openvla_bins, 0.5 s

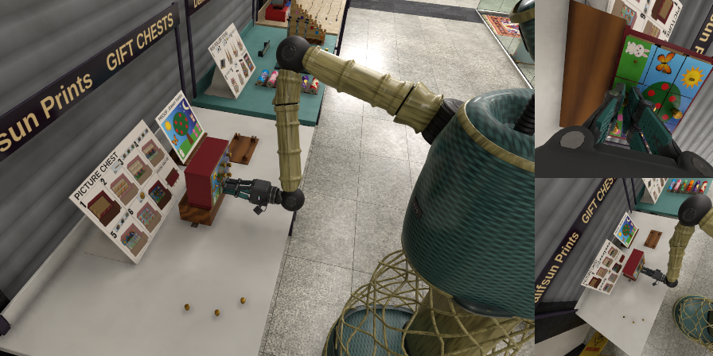R -137 30 1285, -97 -19 14, 5 -75 -66, 9. Base. Camera 987, 5 -75 -66

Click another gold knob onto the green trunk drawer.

124 127 129 128 128 128 0 128 128 128
